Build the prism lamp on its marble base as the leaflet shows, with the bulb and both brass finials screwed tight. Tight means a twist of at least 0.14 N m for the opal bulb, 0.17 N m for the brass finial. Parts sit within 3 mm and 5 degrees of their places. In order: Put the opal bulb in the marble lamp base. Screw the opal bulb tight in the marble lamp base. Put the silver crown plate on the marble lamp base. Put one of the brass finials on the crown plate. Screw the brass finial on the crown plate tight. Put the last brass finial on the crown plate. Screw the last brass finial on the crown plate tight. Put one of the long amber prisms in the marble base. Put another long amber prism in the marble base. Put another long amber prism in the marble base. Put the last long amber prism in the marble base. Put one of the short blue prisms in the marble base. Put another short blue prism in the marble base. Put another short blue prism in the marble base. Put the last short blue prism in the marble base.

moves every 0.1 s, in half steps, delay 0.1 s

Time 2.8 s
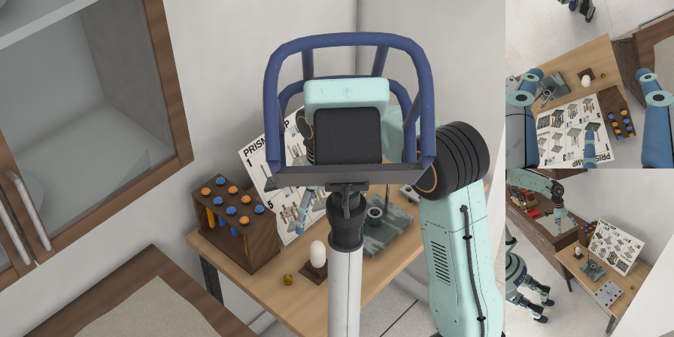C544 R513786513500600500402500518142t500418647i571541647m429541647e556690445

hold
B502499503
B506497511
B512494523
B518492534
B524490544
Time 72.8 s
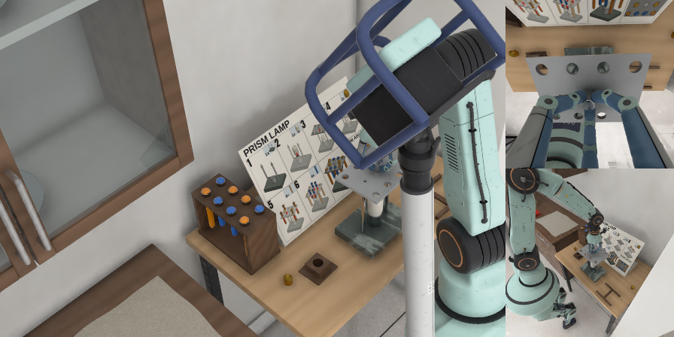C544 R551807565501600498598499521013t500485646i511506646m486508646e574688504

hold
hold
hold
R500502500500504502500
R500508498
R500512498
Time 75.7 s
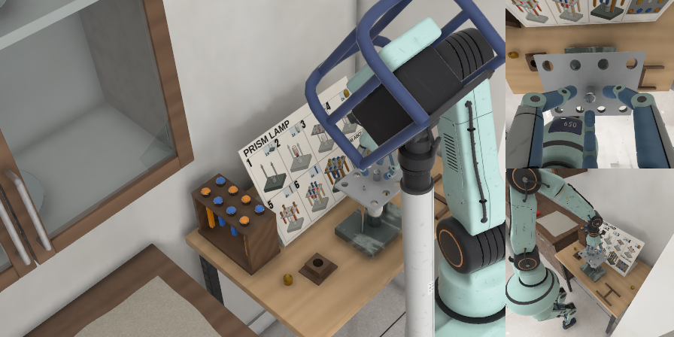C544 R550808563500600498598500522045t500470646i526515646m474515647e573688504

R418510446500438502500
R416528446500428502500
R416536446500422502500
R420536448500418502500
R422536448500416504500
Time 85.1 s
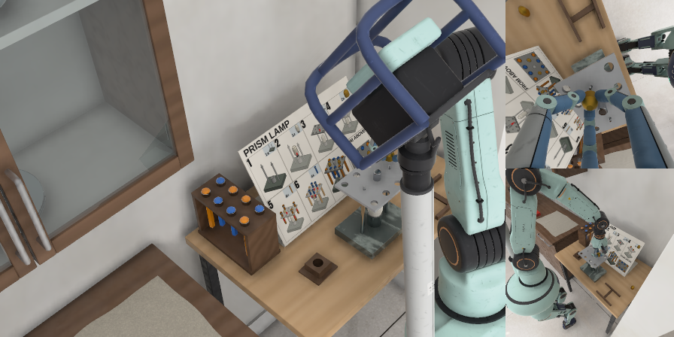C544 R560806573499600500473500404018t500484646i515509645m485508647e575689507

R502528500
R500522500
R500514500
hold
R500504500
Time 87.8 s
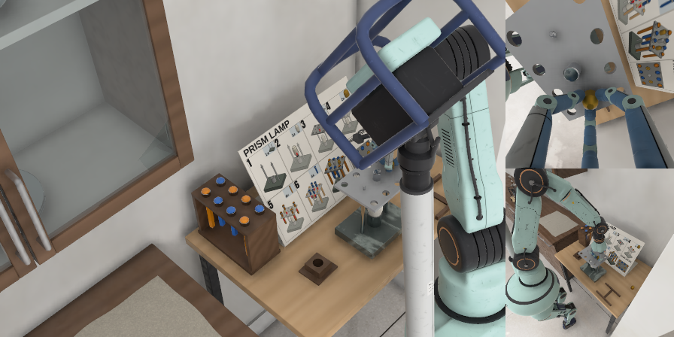C544 R560814572501600500524499597018t500484646i516509646m486509646e574690511

R502498500500616500500
R500498500500614500500
R502498500502616500500
R502498500502618500500
R502498500500616500500
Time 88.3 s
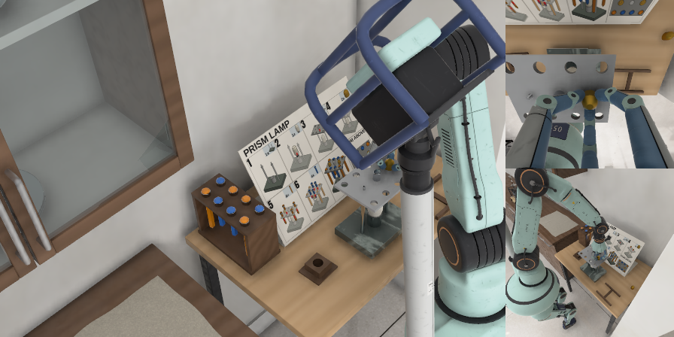C544 R560814572501600500599499513018t500483646i516509646m486508647e574690511

R502498502500618500500
R502498500500616500500i484497493m517489490
R502498500500608500500
R500498500500566500500
R500498500500524500500
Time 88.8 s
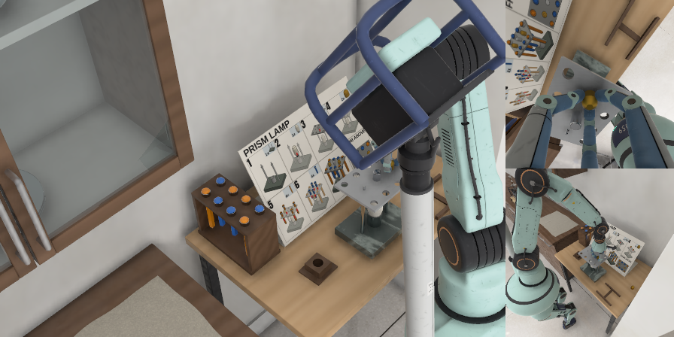C544 R560814572500600499562500422018t500483646i515509646m485508647e574690512

hold
hold
R502496498500496500500t500506497i493497496m509494495
R502494498500490500500t500499500i500499500m501500500
R502492500500476500500t500498500i502501500m498501500
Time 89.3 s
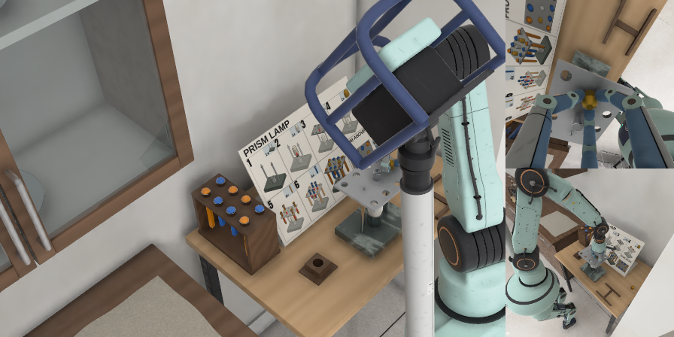C544 R560814572500600499560500420019t500482647i515509646m484508647e574690512

R500488500500456500500t500497500i504503500m497503500
R500488500500426500500t500495499i505503500m496504499
R500492498500400500500m496503499
R500496498500390500500t500497500m498502500
R500500500500388500500
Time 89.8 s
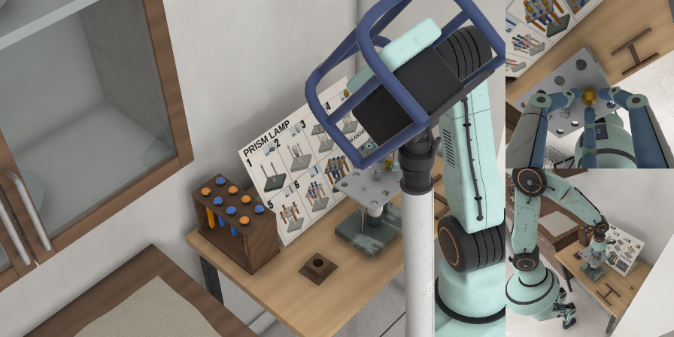C544 R560811572500600500596500472032t500476646i520512646m479512647e574690510

R500500500500386500500
R500500500500386500500
R500500500500386500500
R500500500500386500500
R500500500500386500500
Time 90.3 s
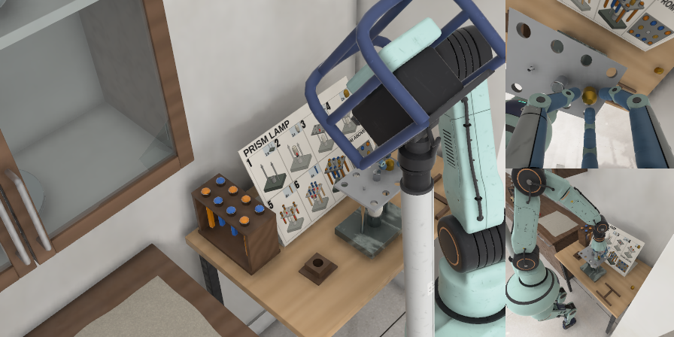C544 R560811572501600500571499570033t500476646i521513646m479512647e574690510

R500500500500386500500
R500500500500388500500
R500500500500386500500
R500500500500386500500
R500500500500386500500
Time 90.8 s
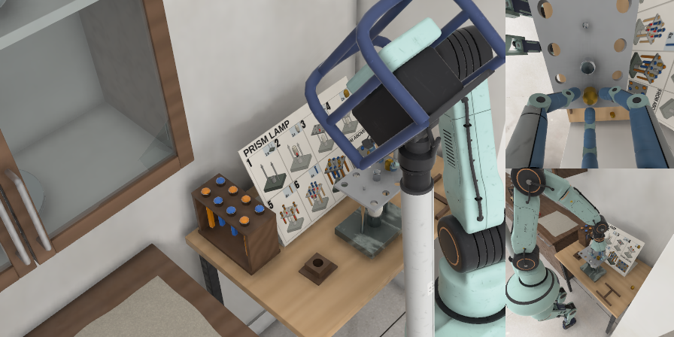C544 R560811572500600501483499599033t500476646i521513646m479512647e574689509

R500500502500386500500
R500500502500388500500
R500500500500386500500
R500500498500386498500
R500498498500386498500
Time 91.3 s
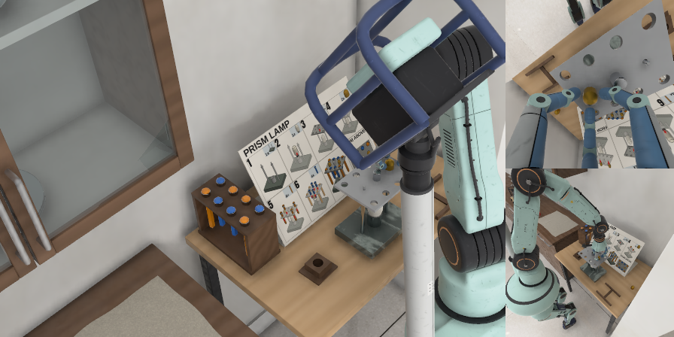C544 R560811572499600500405499533033t500476646i521513646m479512647e574690510

R500498500500386500500
R500500500500386500500
R500502500500384500500
R500502500500386500500
R500504500500394500500
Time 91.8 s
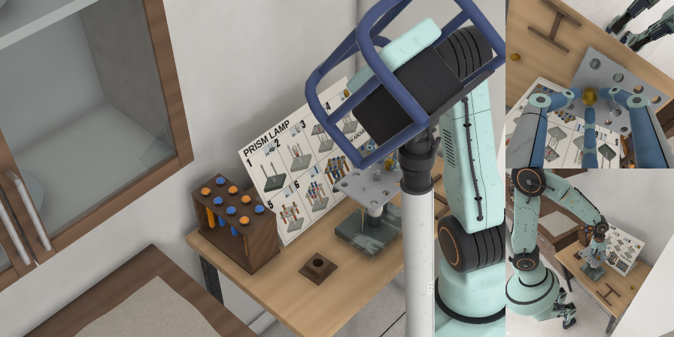C544 R560811572499600500427500432033t500476646i521513646m479512647e574690510

R500508500500420500500
R500510500500448500500
R500508500500470500500
R500504500500482500500
R500502500
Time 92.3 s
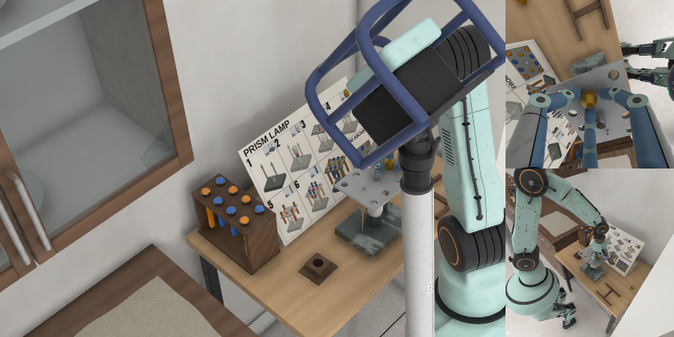C544 R560813572500600499485499401033t500476646i521513646m479512647e574690511

hold
hold
Rt500505500i497498500m505497499
hold
R500500500500502500500t500505500m505497500
R500502500500504500500t500505500i497498500m504497500
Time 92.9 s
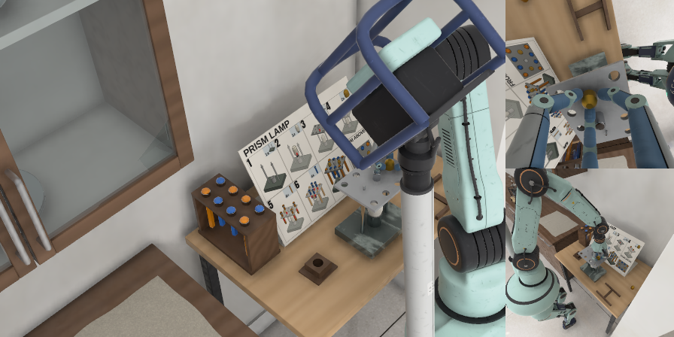C544 R560813572500600499487499401025t500480647i518511646m483510646e574690511

R500502500500506500500t500505500i497498500m499500500
R500500500500506500500t500499500i497498501m499500500
R500500500500510500500i496498500
R500500500500522500500t500505498i497498498m506496498
R500500500500558500500t500511496i491495495m512493495
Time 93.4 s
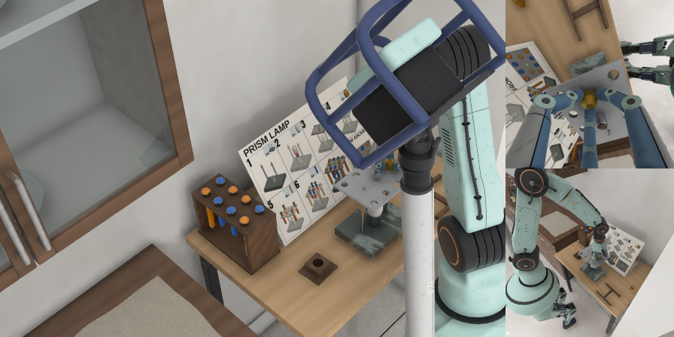C544 R560813572500600499479499402023t500481647i516509647m483510647e574690511

R500500500500592500500m511494495
R500498500500608500500i490495494m511493494
R500498500500612500500t500510495i488494493m512491493
R500498500500612500500t500511495i486493493m514490492
R500498500500610500500t500512494i485493492m515489491
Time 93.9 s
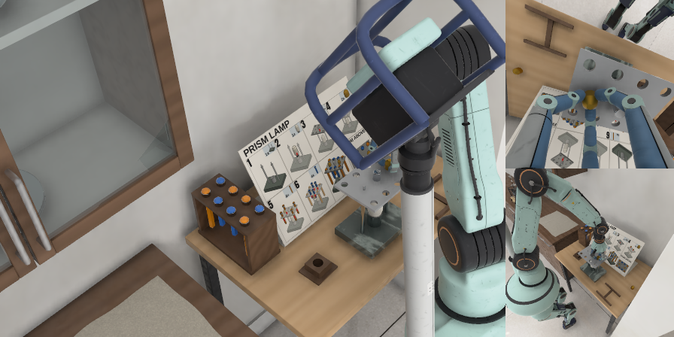C544 R560813572499600500411499454019t500484646i516508646m485510647e574690511

R500498500500610500500t500513494i484493491m516489490
R500498500500612500500
R500498500500612500500
R500498502500610500500i484494492m515488491
R500498502500610500500t500511495i485495493m514489492
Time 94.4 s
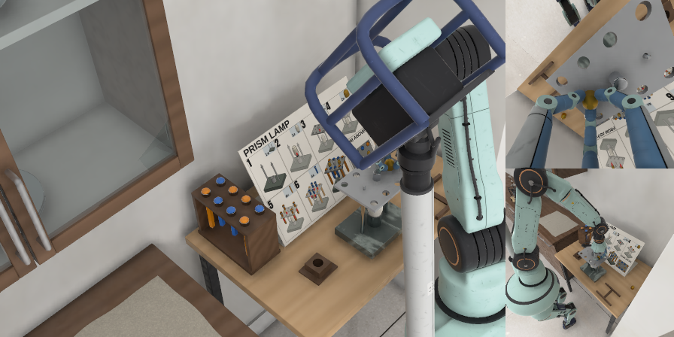C544 R560814572500600500411499545018t500484646i516508646m485510646e574690511

R502498502500610500500t500513494i483494492m515488491
R502498502500612500500
R502498500500612500500
R502498500500610500500
R502498500500612500500
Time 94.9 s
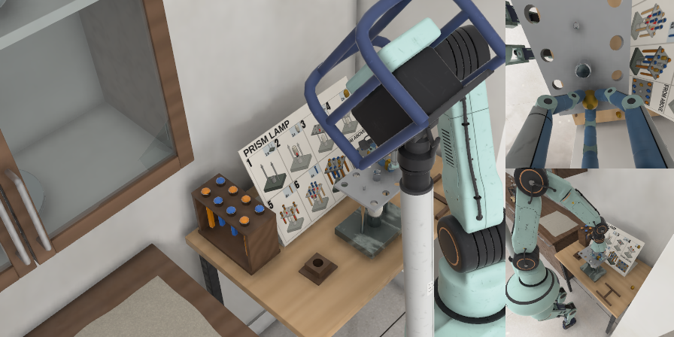C544 R560814572500600500504500600018t500484646i516508646m485510646e574690511

R502498500500612500500
R502500500500610500500
R504500500500610500500
R504500500500612500500
R502500500500612500500
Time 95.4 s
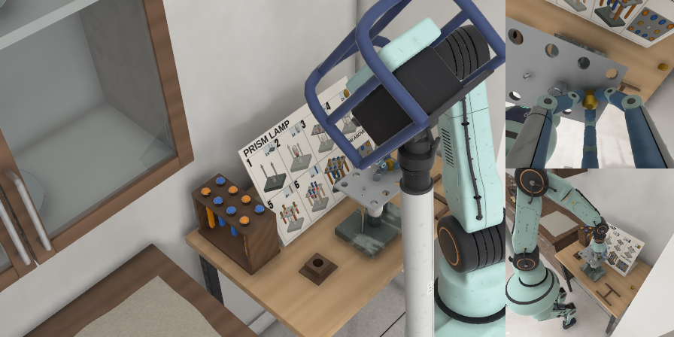C544 R560814572500600500588500547018t500484647i515508646m485509646e574690511

R502500498500610500500i483495492
R502500498500612498500
R502500498498612498500
R502500498500610500500
R502500498500604500500
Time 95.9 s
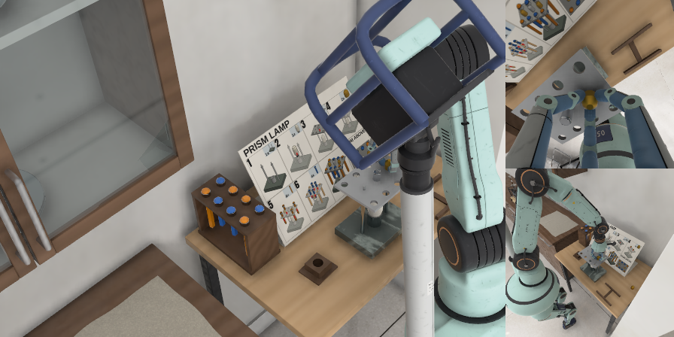C544 R560814573501600499585499448018t500484646i515509646m485509646e574690512

R502500498500566500500
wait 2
R500500498500500500500
Rt501514493i485495492m517490490
Rt501510495i488496494m513493493
R502498498498496500500t500504498i496499498m504497498
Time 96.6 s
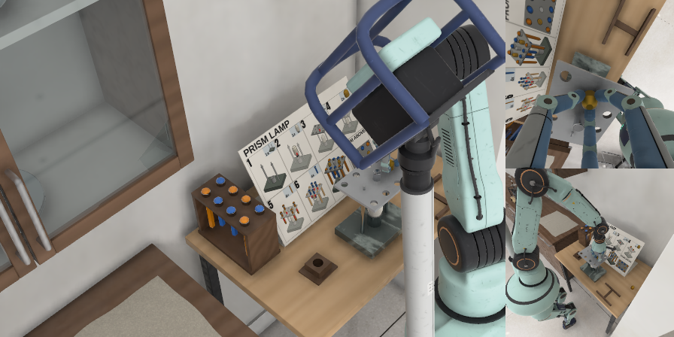C544 R560814573500600500558500419018t500484646i515509646m485509646e574690512

R502496498498490500500t500499500i501500500m499500500
R500492498500474500500t500497500i503502500m497502500
R500488498500456500500t500496500i504503500m496503500
R500488498500426500500t500495499i505503500m496503499
R500492500500400500500t500495500m498502500
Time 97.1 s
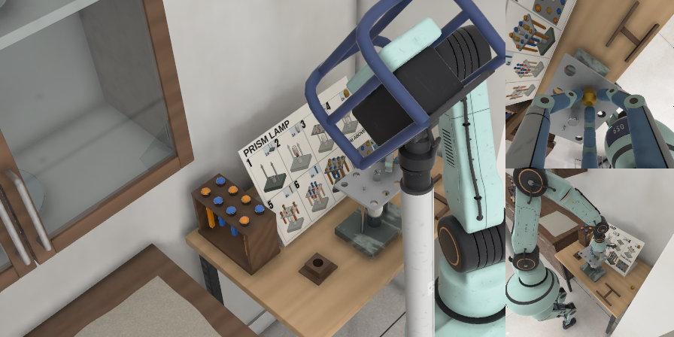C544 R560812572500600499577499436027t500479647i518511646m481511647e574690511

R500496500500388500500t500498500i502501501
R500498500500386500500
R500500500500388500500m500499500
R500500500500386500500
R500500500500386500500
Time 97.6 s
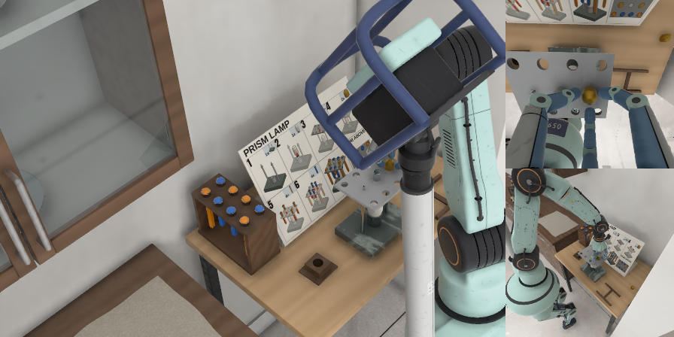C544 R560811572501600500594499535032t500476647i521513647m479512647e574690510

R498500500500386500500
R500500500500386500500
R500500500500386500500
R500502500500386500500
R500502500498386500500
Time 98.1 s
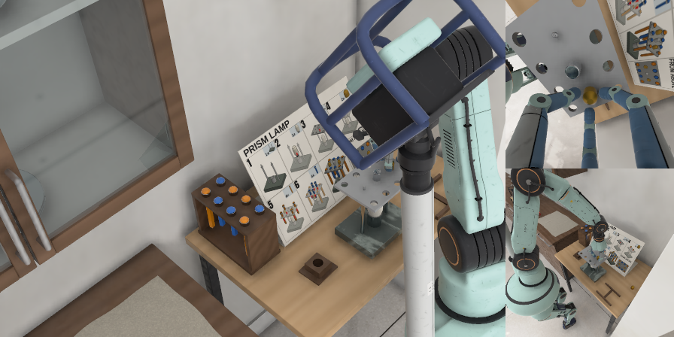C544 R560811572500600501525499597032t500476647i521512647m479512647e574689509

R502500500498388500500
R502498500500386500500
R500500500500388500500
R500500500500386500500
R500500500500386500500
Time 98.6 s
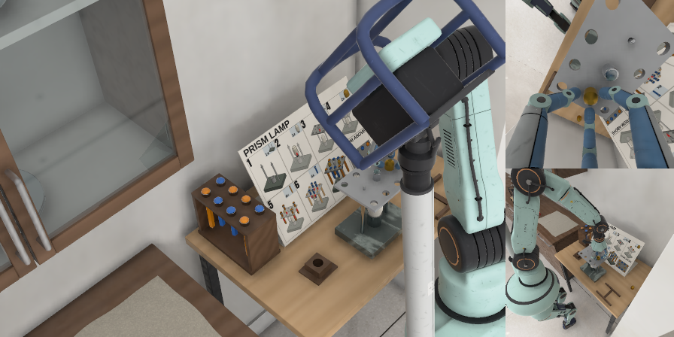C544 R560811572500600500420500560032t500476647i521512647m479512647e574690510

R500500500500386500500
R500500500500388500500
R500500500500388500500
R500500500500386500500
R500500500500388500500
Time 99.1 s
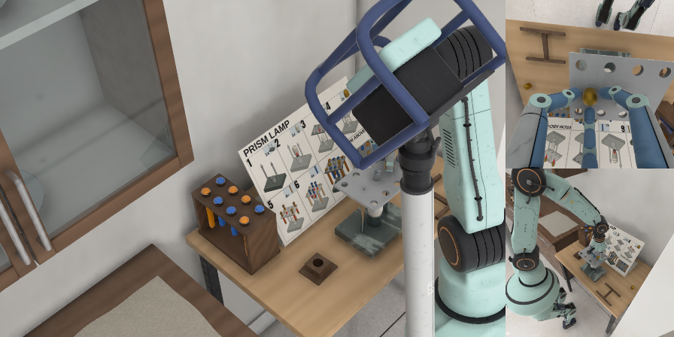C544 R560811572499600500409499460032t500476647i521512647m479512647e574690510

R500502500500384500500
R500504500500390500500
R500508500502418500500
R500512500502448500500
R500510498500470500500
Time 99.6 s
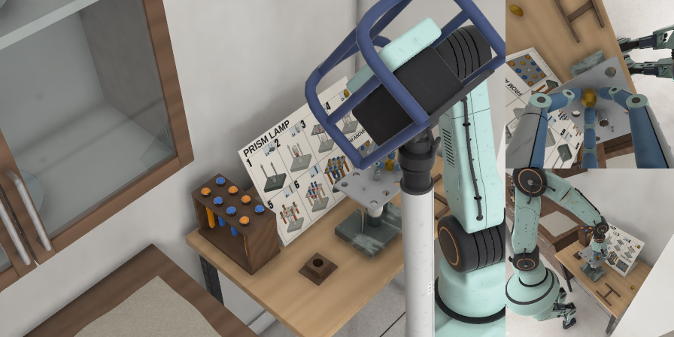C544 R560812572500600500472500404032t500476647i521512647m479512647e574690510

R500506500500482500500
R500502500
hold
hold
Rt500505500i495497500m505498500
R500500502500502500500
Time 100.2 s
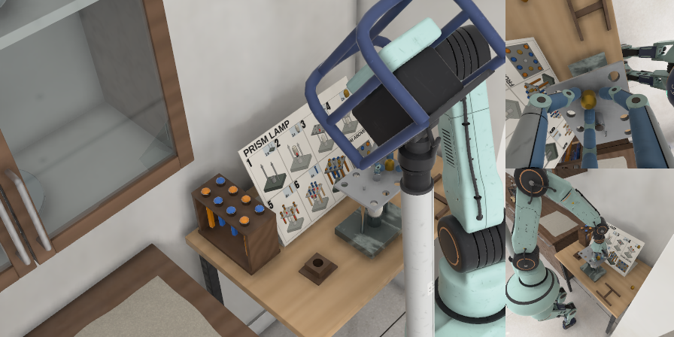C544 R560814572500600500488500401032t500476647i521512647m479512647e574690511

Rt500505500i495497500m505498500
R500500502500504500500t500505500i495497500m505497500
R500500502500506500500t500505500i495497500m500499500
R500500500500506500500t500502499i496498498m503497498
R500500500500510500500t500506496i490494494m510494494
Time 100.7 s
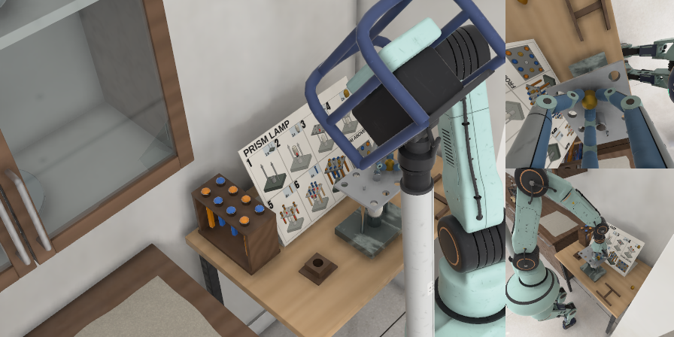C544 R560813572500600500484500401021t500482647i516509648m484510648e574690511

R500500500500522500500t500509495i487492492m514492493
R500500502500558500500i488493493m513492493
R500498502500592500500i488494494m512492494
R500498502500606500500t500509496i487494493
R500498502500610500500t500510496i485493492m514490493
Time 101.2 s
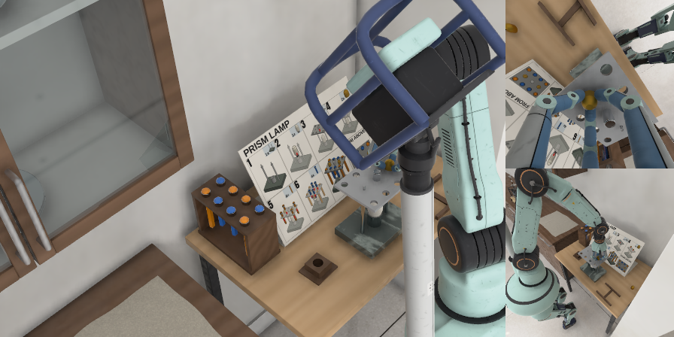C544 R560814572500600500454500411019t500483646i515508647m485510646e574690512

R500498502500610500500t500511495i483492491m515489492
R498498502500610500500i482491490m516488491
R500498502500612500500t500511494
R500498502502612500500t500512494i482492490m515489491
R500498502502610500500
